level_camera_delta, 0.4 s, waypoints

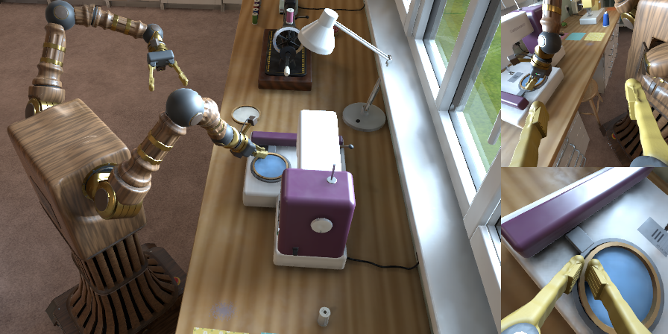R 34 1078 1134, 61 71 35, 51 -1 -86, 4. L -279 896 1279, 32 39 -86, -92 -8 -38, 100. Camera 1954, 0 71 70, 100 0 0

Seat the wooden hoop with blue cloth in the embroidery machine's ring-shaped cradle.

R500500501500500500510 L500500500500500500500
